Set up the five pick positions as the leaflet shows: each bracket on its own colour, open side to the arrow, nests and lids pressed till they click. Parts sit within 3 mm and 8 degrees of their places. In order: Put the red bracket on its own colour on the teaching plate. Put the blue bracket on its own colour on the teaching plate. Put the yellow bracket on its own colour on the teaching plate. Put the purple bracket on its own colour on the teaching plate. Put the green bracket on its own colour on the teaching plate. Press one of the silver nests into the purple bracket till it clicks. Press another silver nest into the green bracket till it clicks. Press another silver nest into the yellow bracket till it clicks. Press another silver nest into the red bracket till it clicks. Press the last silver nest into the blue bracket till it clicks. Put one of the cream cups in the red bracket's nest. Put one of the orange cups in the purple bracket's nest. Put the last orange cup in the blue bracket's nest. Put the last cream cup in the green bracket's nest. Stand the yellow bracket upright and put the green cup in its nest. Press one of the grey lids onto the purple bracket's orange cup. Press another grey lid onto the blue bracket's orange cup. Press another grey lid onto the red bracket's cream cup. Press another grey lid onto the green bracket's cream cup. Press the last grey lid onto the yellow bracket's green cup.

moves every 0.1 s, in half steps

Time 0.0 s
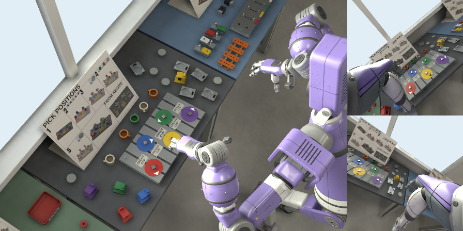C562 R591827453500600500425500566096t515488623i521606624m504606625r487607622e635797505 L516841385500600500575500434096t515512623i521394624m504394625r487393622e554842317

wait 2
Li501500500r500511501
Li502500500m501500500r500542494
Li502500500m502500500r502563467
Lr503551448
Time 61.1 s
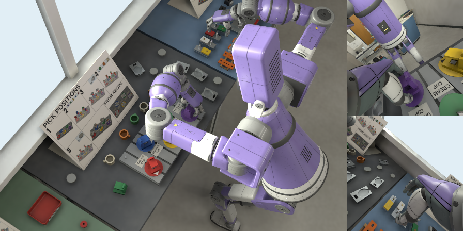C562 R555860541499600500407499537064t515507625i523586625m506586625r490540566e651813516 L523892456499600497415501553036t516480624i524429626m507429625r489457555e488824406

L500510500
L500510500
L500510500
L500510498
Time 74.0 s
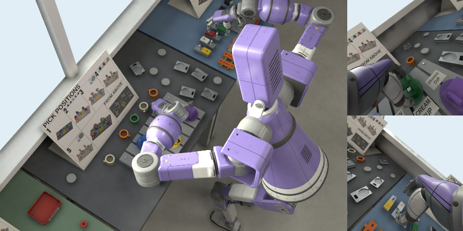C562 R555860541499600500407499537064t515507625i523586625m506586625r490540566e651813516 L493891451503600503567500426060t515491625i524415626m507416626r490459560e479825364

L504444506500498500500t500511500r500501506
L523444527498488500500i499494500r500500504e496472548
L543450554498476500500r500500503e497478594
L558468573498468502500e509492631
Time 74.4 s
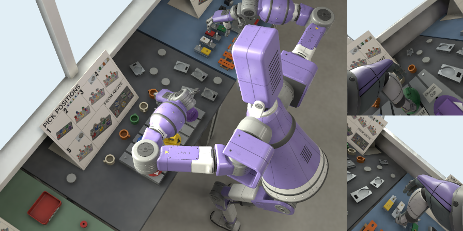C562 R555860541499600500407499537064t515507625i523586625m506586625r490540566e651813516 L499880459502600503576500435077t515499625i523407626m506407626r490460565e478820373

L566484584498464502500e524506645
L568494586498462502500e542512650
L568500586498462502500e557514643
L570510586498462502500
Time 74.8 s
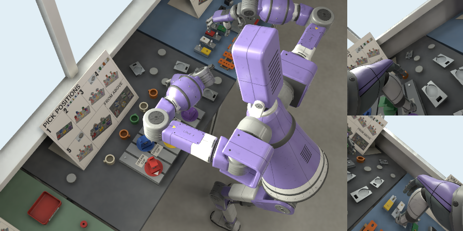C562 R555860541499600500407499537064t515507625i523586625m506586625r490540566e651813516 L513879477501600501591500458077t515499625i523407626m506407626r490459566e487822404

L562524575498466502500
L544538548498478500500e557544567
L519544519500492500500e529550520
L504538502e512544499
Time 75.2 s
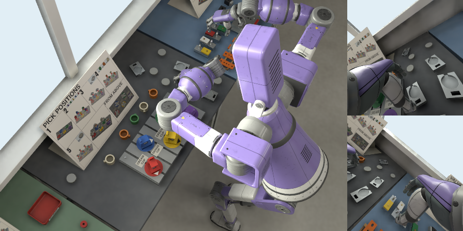C562 R555860541499600500407499537064t515507625i523586625m506586625r490540566e651813516 L521887486501600500596499471077t515499625i523407626m506407626r490459566e498831419

L500526498e504532494
L500516498e502524494
L500508498e502520494
hold
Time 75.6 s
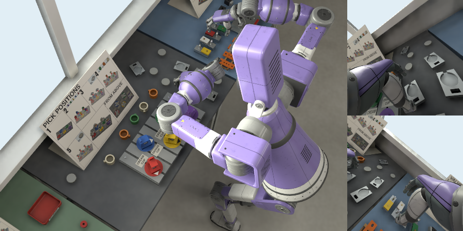C562 R555860541499600500407499537064t515507625i523586625m506586625r490540566e651813516 L521890486500600500596500471077t515499625i523407626m506407626r490459566e499836418

hold
hold
L500512500
L500524500
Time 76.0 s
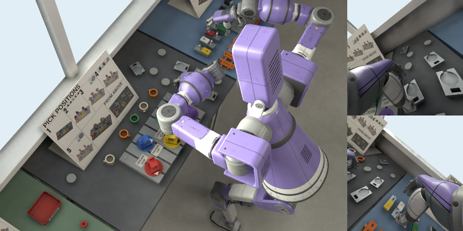C562 R555860541499600500407499537064t515507625i523586625m506586625r490540566e651813516 L521891486501600500596500471077t515499625i523407626m506407626r490459566e499837418

L500536500e510530497
L500542500e514544493
L502538500e515542491
L500526500e510530493
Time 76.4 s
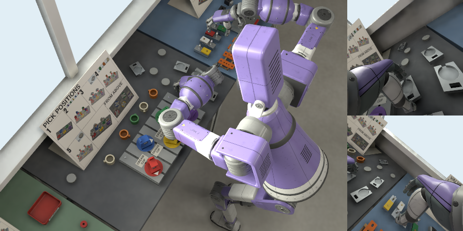C562 R555860541499600500407499537064t515507625i523586625m506586625r490540566e651813516 L521899486500600500596500471077t515499625i523407626m506407626r490459566e502845416

L500518498e508522494
L500512498e506518494
Le504510498
hold
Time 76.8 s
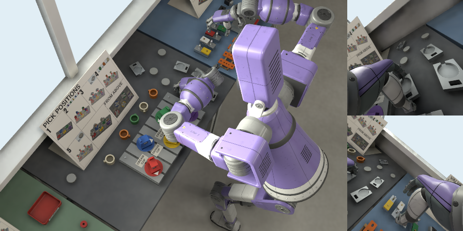C562 R555860541499600500407499537064t515507625i523586625m506586625r490540566e651813516 L521901485501600500596500471077t515499625i523407626m506407626r490459566e503848415

hold
hold
L500502500t500496500i500504500m500505500
hold
Lt499496500i500504500m500505500
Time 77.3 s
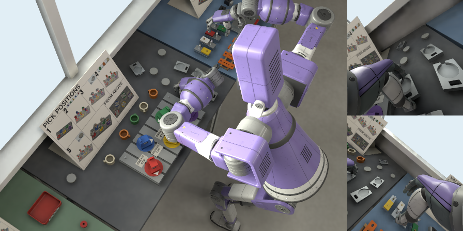C562 R555860541499600500407499537064t515507625i523586625m506586625r490540566e651813516 L521901485500600500596500471070t516496625i523410626m506412626r490459566e503848415

Lt499496500i500504500m500505500
Lt500496500i500504500m500505500
Lt500496500i500504500m500500499
Lt500501500i500504500
Li500504500m500499500
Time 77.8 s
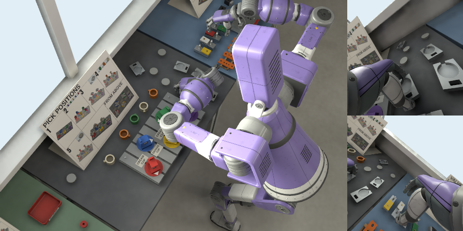C562 R555860541499600500407499537064t515507625i523586625m506586625r490540566e651813516 L521901485500600500596500471065t515494625i523415626m506413625r490459566e503848415

Lt500493500i500502500m500504500
Lt501478498i500507500m500511499r500500497
Lt502465495i499514499m500516497
Lt503465493i499517498m500517496r500500497
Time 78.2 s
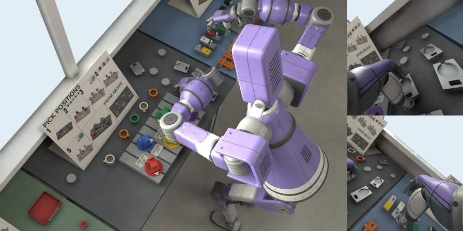C562 R555860541499600500407499537064t515507625i523586625m506586625r490540566e651813516 L521901485500600500596500471060t515490625i524415626m506415625r490459563e503848415

L498498500t503465493i499519498m500519496r500500497
L498486500
L498472500r500500497
L500454500r500499497
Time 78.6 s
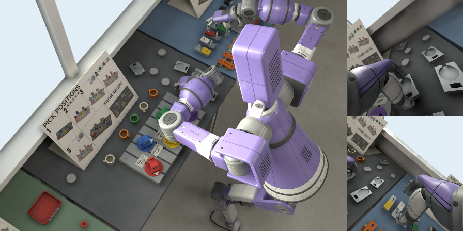C562 R555860541499600500407499537064t515507625i523586625m506586625r490540566e651813516 L521897485500600500596500471060t515490625i524416626m507416625r490459560e502847415

L502440498500502502500
L503430490500518502500r500499497
L503430480498538500500e457456474
L502444468498558500500e445456449
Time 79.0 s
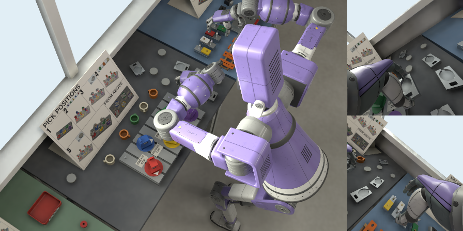C562 R555860541499600500407499537064t515507625i523586625m506586625r490540566e651813516 L521883483500600500588500453060t515490625i524416626m507416625r490458557e497841413

L502460460500570500500r500499499e440462427
L502474456500578498500e442468413
L502482454498580498500e451472407
L502484454498580500500e459474406
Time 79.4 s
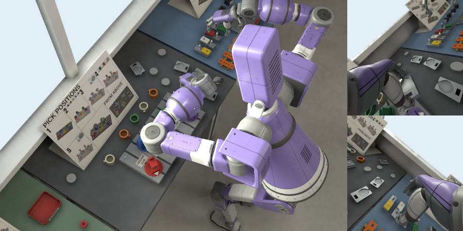C562 R555860541499600500407499537064t515507625i523586625m506586625r490540566e651813516 L522878473499600500549500413060t515490625i524416626m507416625r490457556e485834396

L502484456500578500500e467472408
L502488458500578498500e475472413
L502490458500578498500e482470421
L502492458500580498500e488468431
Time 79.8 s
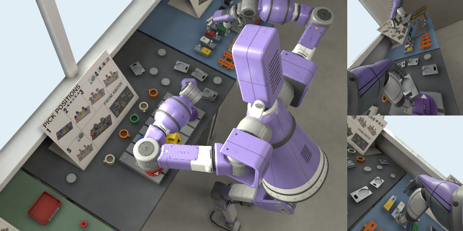C562 R555860541499600500407499537064t515507625i523586625m506586625r490540566e651813516 L522875464499600500493500400060t515490625i524416626m507416625r490457556e480827378

L502494460500576498500
L500496464500566498500
L500502470500552498500
L499510482500532498500
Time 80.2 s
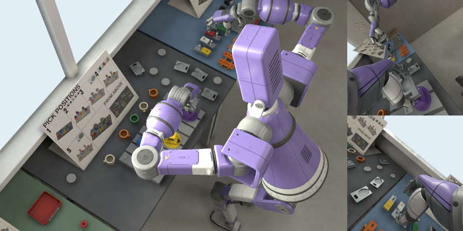C562 R555860541499600500407499537064t515507625i523586625m506586625r490540566e651813516 L523875457499600501451500413060t515490625i524416626m507416625r490457556e479823369

L500514492498516498500
L500512498
L500508500
hold
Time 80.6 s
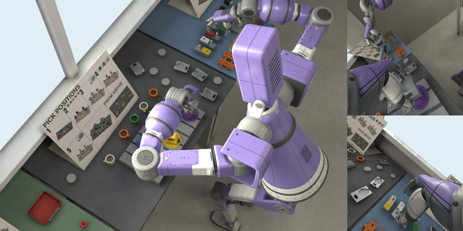C562 R555860541499600500407499537064t515507625i523586625m506586625r490540566e651813516 L523877456500600500447500415060t515490625i524416626m507416625r490457556e479825369

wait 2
L500502502
L498506502500502500500
L496508502
L496510502
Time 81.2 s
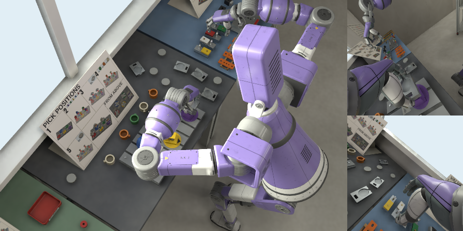C562 R555860541499600500407499537064t515507625i523586625m506586625r490540566e651813516 L522878456500600500446500416060t515490625i524416626m507416625r490457556e479825369

L500510500
L500510500
L500510500
L500510500
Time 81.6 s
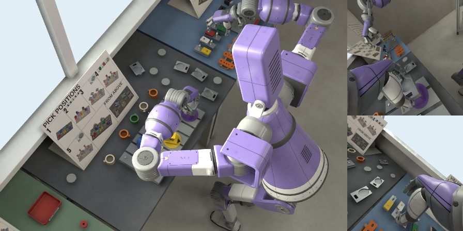C562 R555860541499600500407499537064t515507625i523586625m506586625r490540566e651813516 L522881456500600500446500416060t516490625i524416626m507416625r490457556e479827369

L500508500
L500508500
L502508500
L502510500
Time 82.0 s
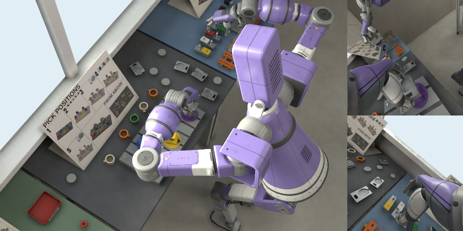C562 R555860541499600500407499537064t515507625i523586625m506586625r490540566e651813516 L522882456500600500446500416060t515491625i524416626m507416625r490457556e479828369

L500510500t504464492
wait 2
L500504500t501481498i499509499m499509498
L500500500t499500500i499500500m500501500
L500498500t500501500i500499500m500499500
Lt500501500i500498500m500498500
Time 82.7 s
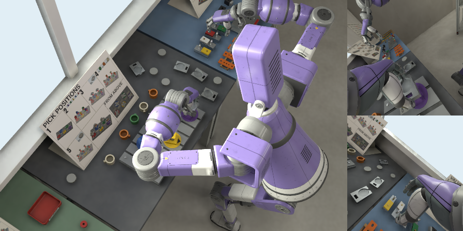C562 R555860541499600500407499537064t515507625i523586625m506586625r490540566e651813516 L522882457500600500446500416063t515493624i524415625m507415625r490457556e479828369

L500496500t500501500i500498500m500498500
L500492500t500502500i500497500m500498500
L500484500t500508500i500492500m500492500r500501504
L504476502r500502506
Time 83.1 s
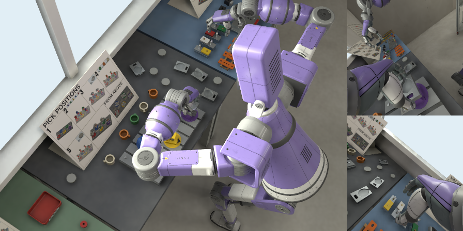C562 R555860541499600500407499537064t515507625i523586625m506586625r490540566e651813516 L522880457500600500446500416070t515496624i524411626m507411625r490458557e479827369

L517470517t500505500i500496500m500495500r500503507e497478524
L534466534500498500500t500501500r500501505
L555472555500496500500t500499500r500500504
L570478572500494500500
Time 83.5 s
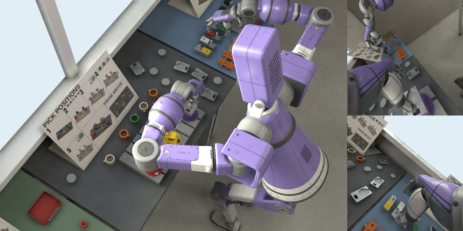C562 R555860541499600500407499537064t515507625i523586625m506586625r490540566e651813516 L529874463500600500447500415080t515501624i524406626m507406625r490460564e479823379

L578490580500494500500
L574504578502494500500e531500604
L561532561502494500500e532516580
L546556544
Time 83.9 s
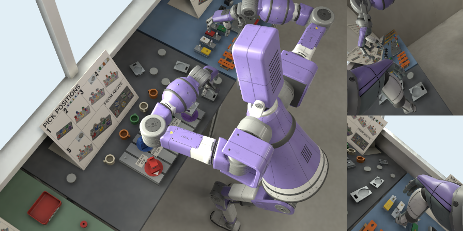C562 R555860541499600500407499537064t515507625i523586625m506586625r490540566e651813516 L545875479500600500451500413079t515500624i524406626m507406625r490459566e485824400

L523566521
L508560506
L500544500
L500528500
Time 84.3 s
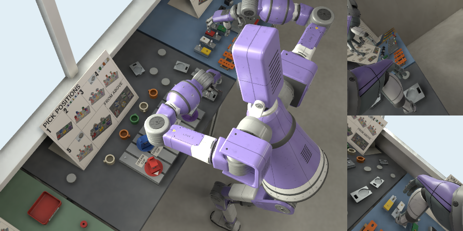C562 R555860541499600500407499537064t515507625i523586625m506586625r490540566e651813516 L548888482500600500452500412079t515500624i524406626m507406625r490459566e488832403

L500516500
L500508500
hold
hold
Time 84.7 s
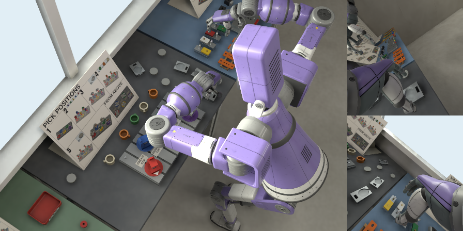C562 R555860541499600500407499537064t515507625i523586625m506586625r490540566e651813516 L548890482500600500452500412079t515500624i524406626m507406625r490459566e489834403

L500512500t500497500i500502500m500503500
L502524498t500495500i500504500m500505500
L502538498500498500500t500495500i500504500m500505500
L500542500t500495500i500504500m500505500
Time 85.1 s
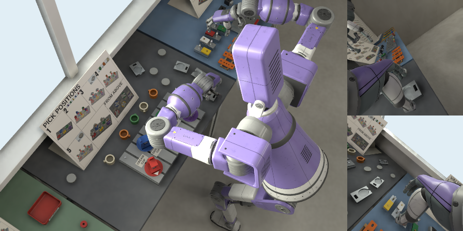C562 R555860541499600500407499537064t515507625i523586625m506586625r490540566e651813516 L548894482500600500452500412071t515496624i524410626m507411625r490459566e490837403

L500538500t500495500i500504500m500504500
L500528500t499499500i499500500m500501500e504508502
L500518500t500491500i500504500m500504500r500500499e502502502
L500508500t500499500i500502500m500501500r500500501e502504500
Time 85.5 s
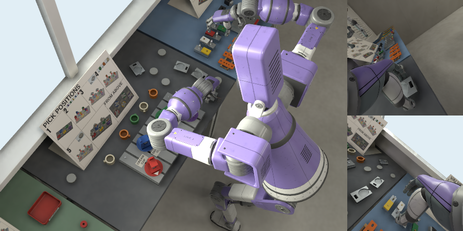C562 R555860541499600500407499537064t515507625i523586625m506586625r490540566e651813516 L548901482500600500452500412063t515492624i523413626m507414625r490459565e491840403

Lt500493500i500504500m500504500r500501500
Lt500503500i500501500m500499500r500500501
hold
Li500499500
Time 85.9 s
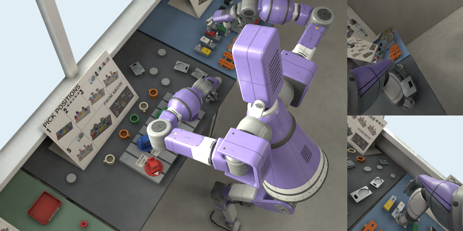C562 R555860541499600500407499537064t515507625i523586625m506586625r490540566e651813516 L548901482500600500452500412061t515491625i524416626m507415625r490460566e491840403

Lt500497500i500502500m500503500
L498502500t500495500i500504500m500505500
Lm500505500
L500502500t500496500i500505500m500505500
Lt500496500i500505500m500505500
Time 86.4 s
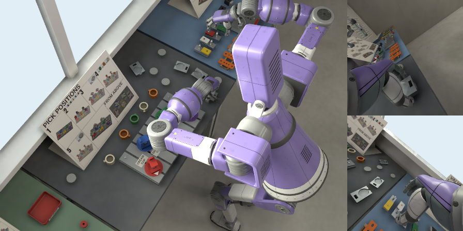C562 R555860541499600500407499537064t515507625i523586625m506586625r490540566e651813516 L548901482500600500453500412051t515486625i524420626m507420625r490460566e491840403

Lt500496500i500505500m500505500
Lt500501500i500505500m500499500
Lt500493499i500503499m500503499r500500499
Lt501479496i499509498m499509497r500500497
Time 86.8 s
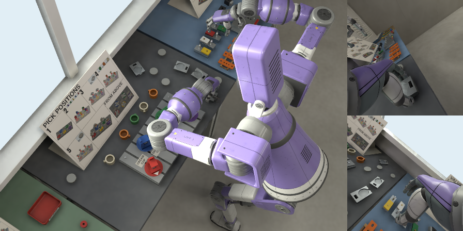C562 R555860541499600500407499537064t515507625i523586625m506586625r490540566e651813516 L548901482500600500453500412047t515486625i524424626m507422625r490459566e491840403

Lt502467492i499514497m499515496
Lt503466491i498516497m499516496r500500497
Lt503466490i498518496m500517495r500500497
Lt503466490m500518495
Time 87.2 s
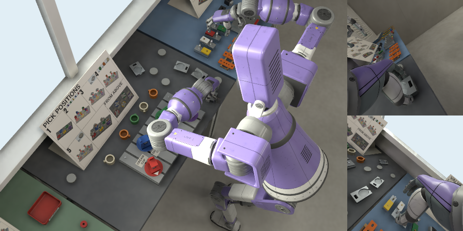C562 R555860541499600500407499537064t515507625i523586625m506586625r490540566e651813516 L548902482500600500453500412044t515483624i523424625m506424625r490459562e491840403

L500498500r500500497
L500488500
L498474500r500499497
L500454500
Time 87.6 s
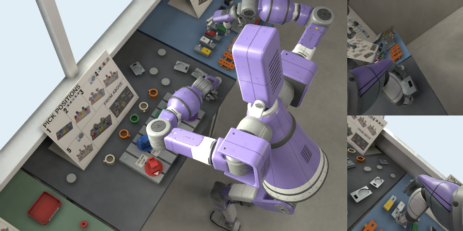C562 R555860541499600500407499537064t515507625i523586625m506586625r490540566e651813516 L548898482500600500453500412044t515483624i523424625m506424625r490459558e490839403

L502436500
L502418500r500499498
L498406500500498500500e486440505
L479414489500486500500
